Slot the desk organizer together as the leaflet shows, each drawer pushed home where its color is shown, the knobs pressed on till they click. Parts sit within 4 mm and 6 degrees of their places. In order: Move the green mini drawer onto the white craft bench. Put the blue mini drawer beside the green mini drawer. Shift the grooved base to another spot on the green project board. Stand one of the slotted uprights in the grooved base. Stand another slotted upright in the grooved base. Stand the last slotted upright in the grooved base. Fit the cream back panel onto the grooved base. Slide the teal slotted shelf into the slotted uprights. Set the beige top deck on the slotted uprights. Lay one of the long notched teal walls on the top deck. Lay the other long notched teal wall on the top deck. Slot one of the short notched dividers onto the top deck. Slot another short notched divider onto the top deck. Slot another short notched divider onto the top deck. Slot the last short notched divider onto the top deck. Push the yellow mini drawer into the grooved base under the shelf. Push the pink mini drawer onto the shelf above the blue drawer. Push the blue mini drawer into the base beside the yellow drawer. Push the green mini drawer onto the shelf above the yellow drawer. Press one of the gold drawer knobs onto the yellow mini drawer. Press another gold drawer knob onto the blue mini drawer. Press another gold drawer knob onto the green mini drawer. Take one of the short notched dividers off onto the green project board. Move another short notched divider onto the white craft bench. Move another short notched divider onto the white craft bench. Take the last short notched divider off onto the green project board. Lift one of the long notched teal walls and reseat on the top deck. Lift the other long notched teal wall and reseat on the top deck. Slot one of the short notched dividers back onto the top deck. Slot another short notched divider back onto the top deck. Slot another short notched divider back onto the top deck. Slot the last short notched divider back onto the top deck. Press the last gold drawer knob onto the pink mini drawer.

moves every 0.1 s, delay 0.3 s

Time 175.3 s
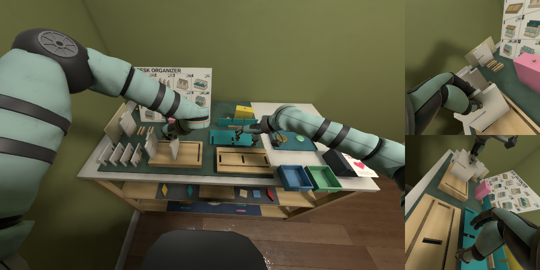C549 R545617341499600500416499555055t512506604i517573605m503573605e613567274 L467608341494598521599508490003t513469605i518454606m504453606e440522307

hold
L499499499500499500500
L498498500500498500500
L498498500500498499500
L499498500501498499500
hold
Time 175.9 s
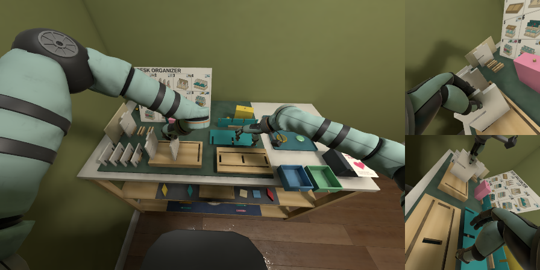C549 R545617341499600500416499555055t512506604i517573605m503573605e613567274 L467608340494598521599508491003t513469605i518454606m504453606e441522307

L499498499
hold
hold
L499498499500499500500
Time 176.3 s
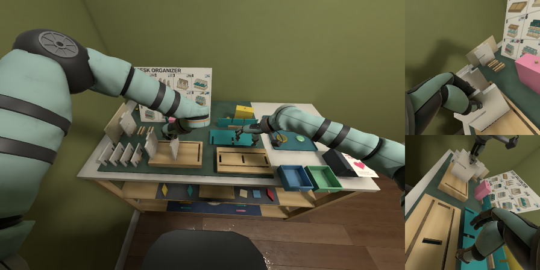C549 R545617341499600500416499555055t512506604i517573605m503573605e613567274 L467608341494597522600507494003t513469605i518454606m504453606e440522307

hold
L499499499500498500500
L499500499
L499501499
L499502498
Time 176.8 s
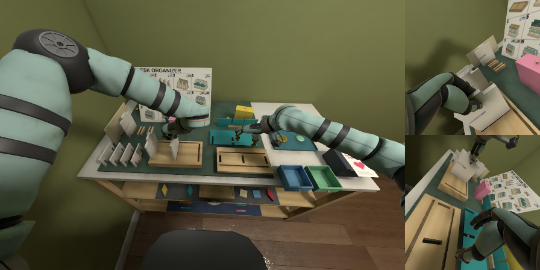C549 R545617341499600500416499555055t512506604i517573605m503573605e613567274 L467608341494597522600507495003t513469605i518454606m504453606e441522307

L499502498
L499503499
L499504500
L499503500
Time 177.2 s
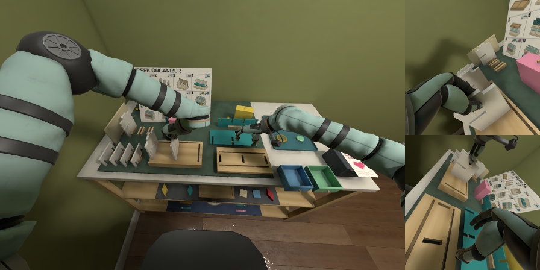C549 R545617341499600500416499555055t512506604i517573605m503573605e613567275 L467608341494597522600507496003t513469605i518454606m504453606e441523307

L499501499
L499501499t501485494i499511495
L499502499
L499502499
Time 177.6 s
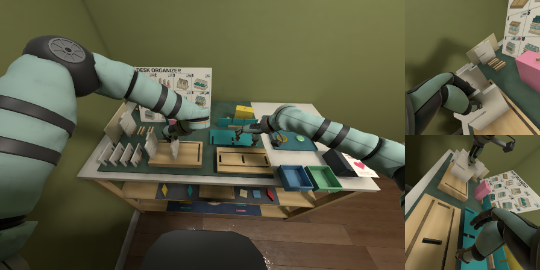C549 R545617341499600500416499555055t512506604i517573605m503573605e613567274 L467610341494597521600507496003t513469605i518454606m504453606e441524307

L500502499
hold
L499499499
hold
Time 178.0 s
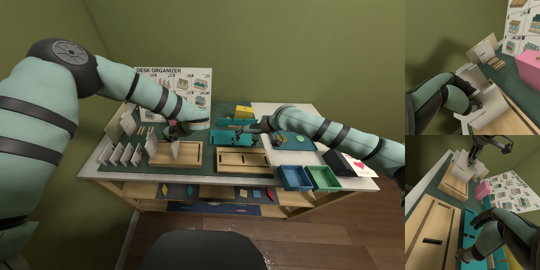C549 R545617341499600500416499555055t512506604i517573605m503573605e613567275 L467611341494597522600507496003t513469605i519454605m504453605e441525308

hold
hold
hold
hold
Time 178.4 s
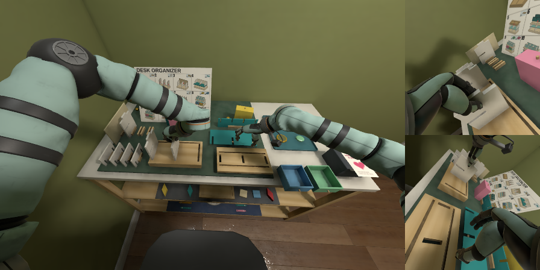C549 R545617341499600500416499555055t512506604i517573605m503573605e613567275 L467611341494597522600507496003t513469605i519454605m504453605e442525308

Lt500486495i498509497m500505498
Lt500493498i499504499m500502499
L498499499t500501500i501500500m500499500
Li501499500
Lt500502500i500498500m500498500
Lt500502500m500498500
Lt500504500i500496500m500496500
Lt500507500i500492500m500492500
Lt500505500i499493500
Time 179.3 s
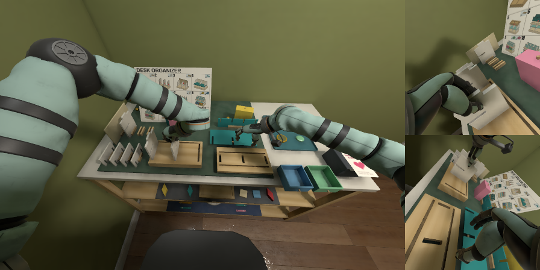C549 R545617341499600500416499555055t512506604i517573605m503573605e613567275 L467611341494597522600507496006t513471605i520453606m504452606e441525308

hold
hold
hold
Li499499500
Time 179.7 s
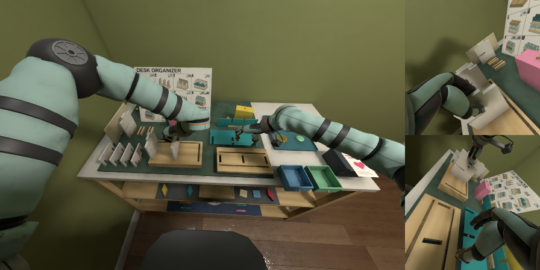C549 R545617341499600500416499555055t512506604i517573605m503573605e613567274 L467611341494597522600507496019t513477605i519446606m504445606e441525308

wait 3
L499497500
L499494500
L499490499
L499487498
L497484500
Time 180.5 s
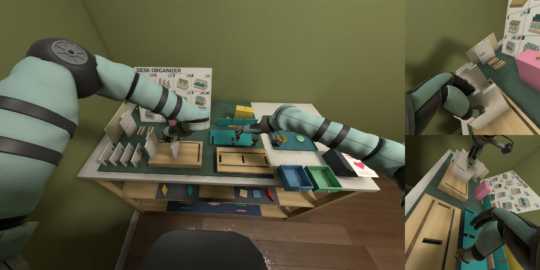C549 R545617341499600500416499555055t512506604i517573605m503573605e613567274 L467611341494597522600507496022t513478605i517443606m504443606e441525308

L494481503
L488481508
L481483513
L474487518
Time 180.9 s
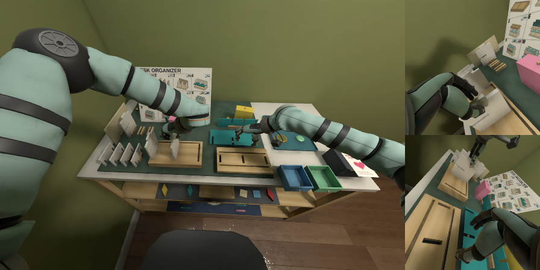C549 R545617341499600500416499555055t512506604i517573605m503573605e613567274 L467606341494597522600507496022t513478605i517443606m504443606e440521306

L468490522500500499500
L464493523501500499500
L461496522501501499500
L459498521501501499500
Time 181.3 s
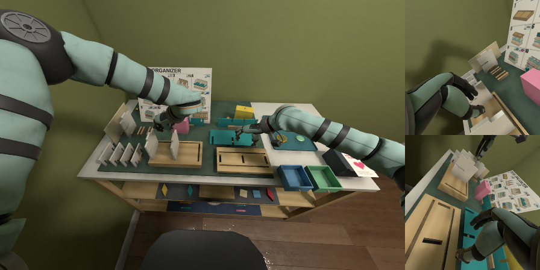C549 R545617341499600500416499555055t512506604i517573605m503573605e613567275 L459599347494597521600507496022t513478605i517443606m504443606e435517305

L457499520502501499500
L457500520502501499500
L458502520501501499500
L458502520502501498500
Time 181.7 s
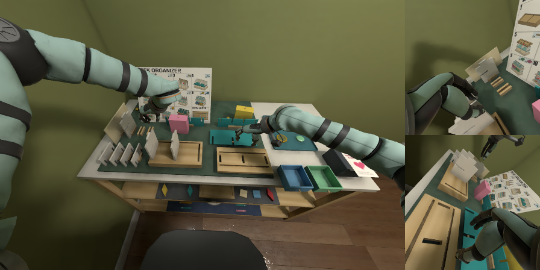C549 R545617341499600500416499555055t512506604i517573605m503573605e613567274 L443598358496598522600505495022t513478605i517443606m504443606e424517303

L457502519
L458502519502501499500
L460503520
L464505518501500499500
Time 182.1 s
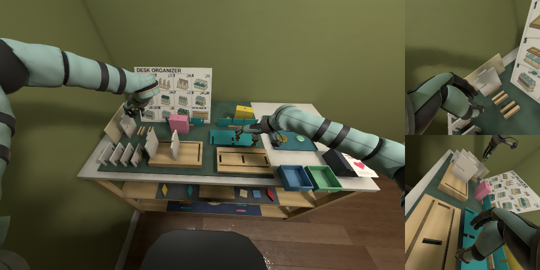C549 R545617341499600500416499555055t512506604i517573605m503573605e613567274 L425599368499597523600503494022t513478605i517443606m504443606e414520302

L469508515501501499500
L476511511502501499500
L483513507
L491514504
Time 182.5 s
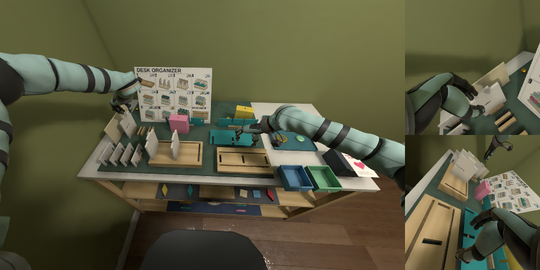C549 R545617341499600500416499555055t512506604i517573605m503573605e614567274 L408601377501597524600501493022t513478605i517443606m504443606e408526301

L496514502
L499514500
L500512499
L500510499
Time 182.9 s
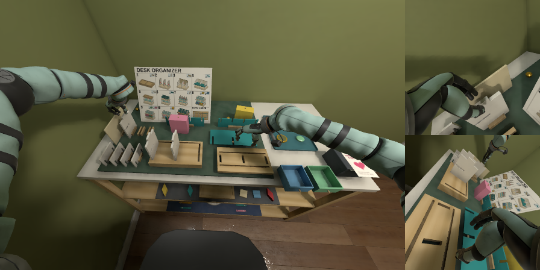C549 R545617341500600500416499555055t512506604i517573605m503573605e614567274 L399607381502597525600500492022t513478605i517443606m504443606e407533302

L500508499
L500505498
L500502498
hold
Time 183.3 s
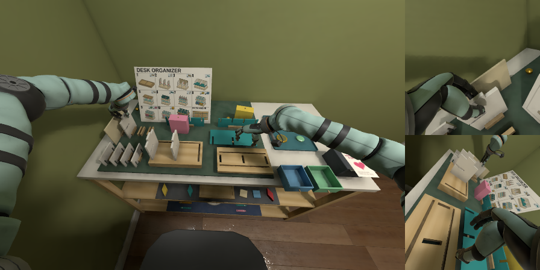C549 R545617341499600500416499555055t512506604i517573605m503573605e613567274 L399613382502597526600500492022t513478605i517443606m504443606e408537304

hold
hold
Lt499494500i500507500m500506500
hold
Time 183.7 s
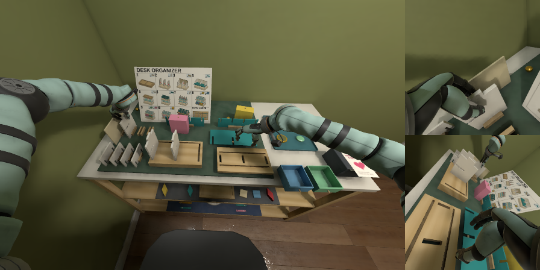C549 R545617341499600500416499555055t512506604i517573605m503573605e614567274 L399616382502597526600500492022t513478605i517443606m504443606e408538304

Lt500494500i500507500m500506500
Lt500494499i500507499m500506499
Lt500494499i500507499m500506499
Lt500495500i500507500m500506500
Lt500499500i500501500m500501500
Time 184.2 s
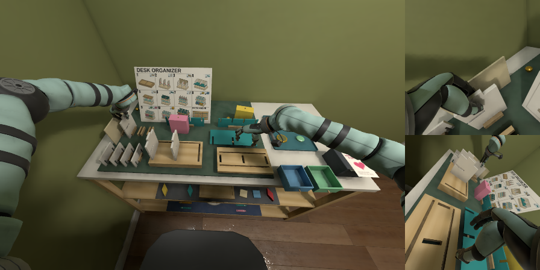C549 R545617341499600500416499555055t512506604i517573605m503573605e614567274 L399616382502597526600500492009t513472605i517450606m504449606e408538304

Lt501493498i500504498m500501499
Lt501487495i499507496m500502498
L500499499t502484493i499510495m500504497
Lt501485494
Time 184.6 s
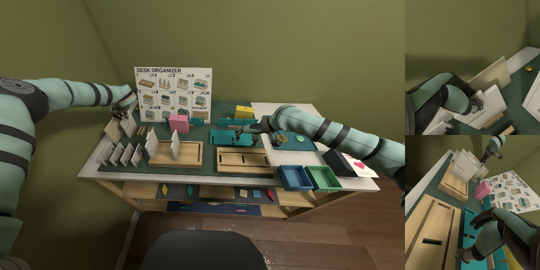C549 R545617341499600500416499555055t512506604i517573605m503573605e613567274 L399615382502597526600500492005t513471605i518454606m503453606e408538304

Li500511496m500505498
hold
Li499511496
hold
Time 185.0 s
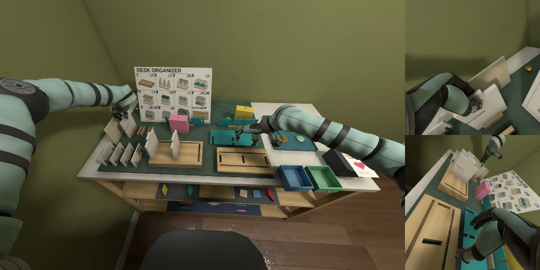C549 R545617341499600500416499555055t512506604i517573605m503573605e614567274 L399616382502597526600500492003t513469604i517454605m503453605e408538304

L500497499
L500496499
L500493499
L500490498
L502486498
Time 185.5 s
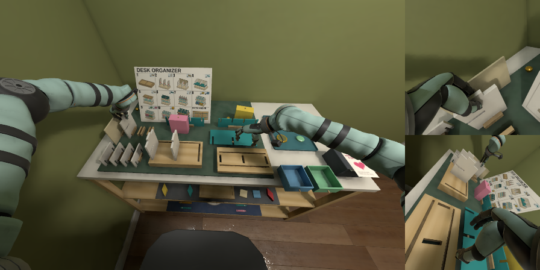C549 R545617341499600500416499555055t512506604i517573605m503573605e614567274 L399616382502597526600500492003t513469604i517454605m503453605e408538304

L504481498
L507476497
L511472496
L518470496
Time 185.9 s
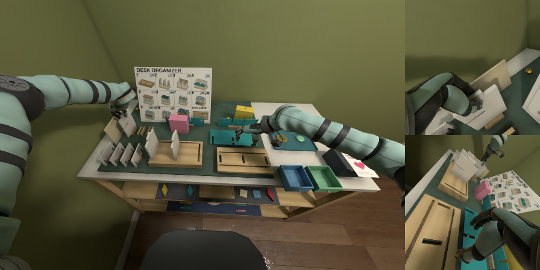C549 R545617341499600500416499555055t512506604i517573605m503573605e614567274 L399612382502597526600500492003t512469604i517454606m503453605e407536303

L525471495
L531473494
L536475494
L539477495
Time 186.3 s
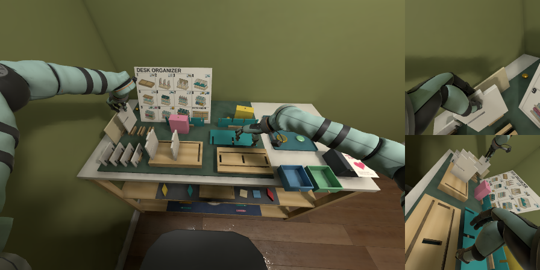C549 R545617341500600500416499555055t512506604i517573605m503573605e614567274 L404601381502597526600500492003t512469604i517454606m503453605e408528302

L542479495499499499500
L543482495
L544485495
L545488494500500500500
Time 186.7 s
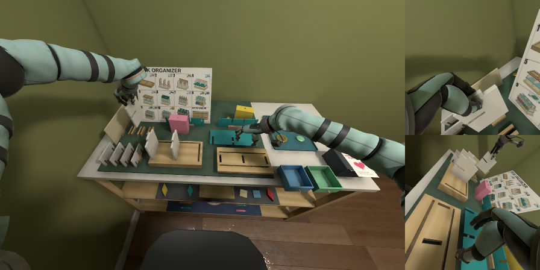C549 R545617341499600500416499555055t512506604i517573605m503573605e613567274 L420590379502596526600501492003t512469604i517454606m503453605e414520302

L546490494
L547492494
L547495495
L546497494
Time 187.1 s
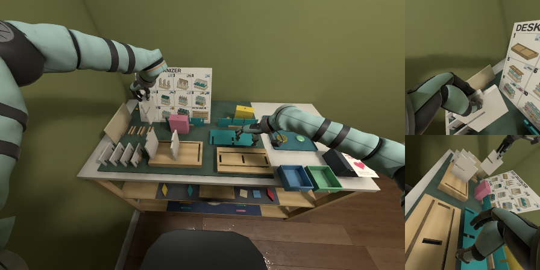C549 R545617341499600500416499555055t512506604i517573605m503573605e613567274 L439584376502597526600500493003t512469604i517454606m503453605e426516303

L545497491
L543499487
L541503484
L539507481
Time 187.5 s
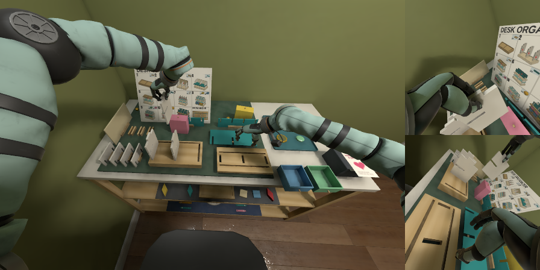C549 R545617341499600500416499555055t512506604i517573605m503573605e613567274 L460582374502597525600500493003t512469604i517454606m503453605e440517305

L537509477
L531511473
L525513469
L518514466e506503500
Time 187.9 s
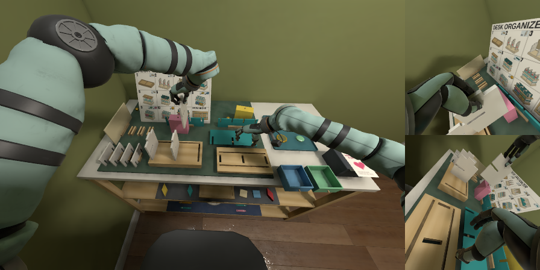C549 R545617341499600500416499555055t512506604i517573605m503573605e613567274 L479584367502597526600500493003t512469604i517454606m503453605e453518304

L512515465e501503501
L507517466e500505502
L503519470
L501520477
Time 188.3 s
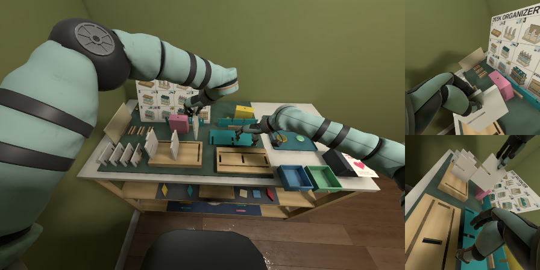C549 R545617341499600500416499554055t512506604i517573605m503573605e613567274 L491590354502597526600500493003t512469604i517454606m503453605e458519303

L501518484
L500516489m501506497
L499511494
L498508497
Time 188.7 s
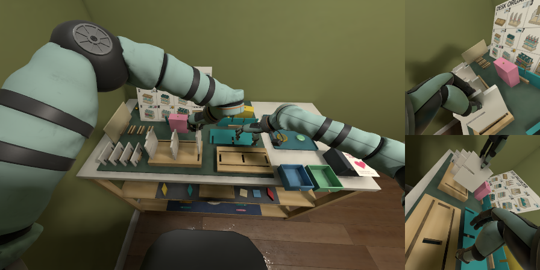C549 R545616340499600500416499555055t512506604i517573605m503573605e613566274 L493597342502597526600500493003t512469604i517454606m503453605e458520303

L498505499
hold
L499499499
hold
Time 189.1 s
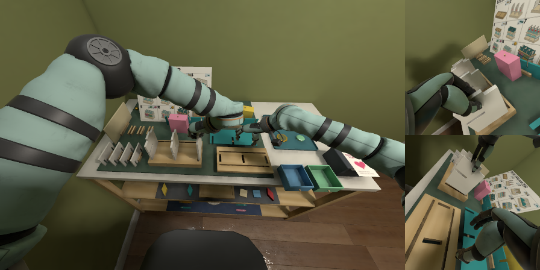C549 R545617340499600500416499555055t512506604i517573605m503573605e613566274 L493605339502597526600500493003t512469604i517454605m504453605e458524304

hold
L499499498501499501500
L499500498502499502500
L499500499502499503500
L499500499502498503500
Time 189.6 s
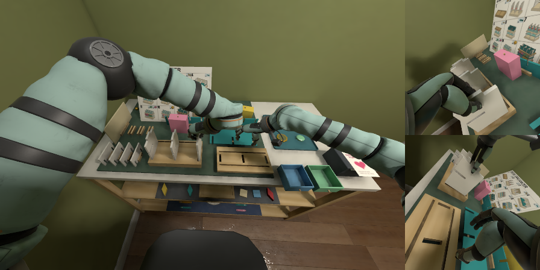C549 R545617340499600500416499554055t512506604i517573605m503573605e613566274 L493605339502597526600500493003t512469604i517454605m504453605e458524305

L499500499502498502500
L499500498502499502500
hold
hold
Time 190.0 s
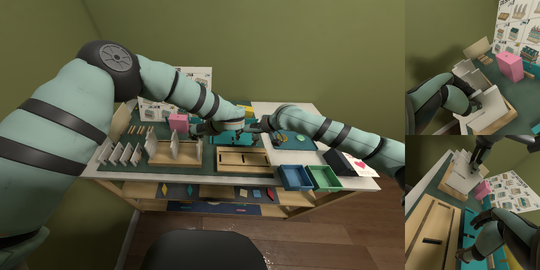C549 R545617340499600500416499555055t512506604i517573605m503573605e613566274 L493606339497596528600504496003t512469604i517454605m504453605e461525304

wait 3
L498498499
hold
hold
L499499499
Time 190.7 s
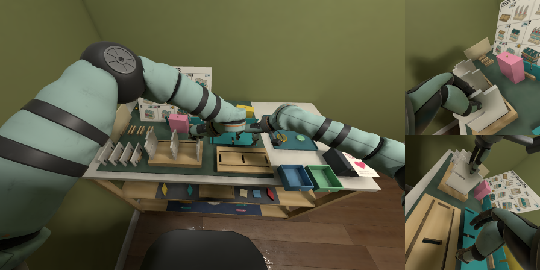C549 R545617340499600500416499555055t512506604i517573605m503573605e613566274 L493606339495595530600506496003t512469604i517454605m504453605e463525304

hold
hold
L499499499
L500500499
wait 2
L498499499
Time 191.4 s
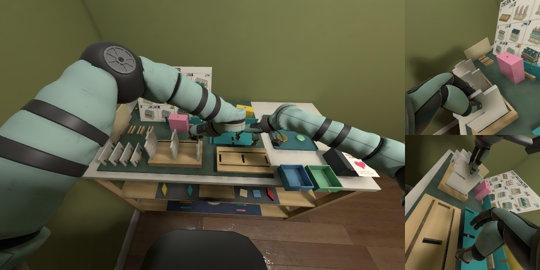C549 R545617340499600500416499555055t512506604i517573605m503573605e613566274 L493607339495595530600506496003t512469604i517454605m504453605e462526304

L498501499
L499502499
L499502499
L499502499
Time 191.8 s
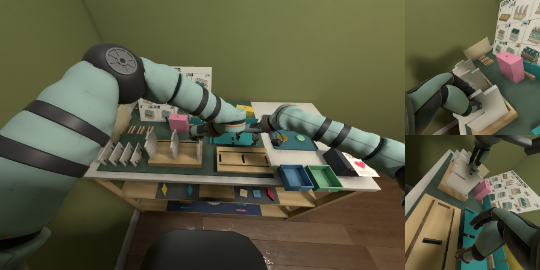C549 R545617340499600500416499555055t512506604i517573605m503573605e613566274 L493607339495595530600506496003t512469604i517454605m504453605e463526304

L499502499
L499502498
L499502498
L499501499
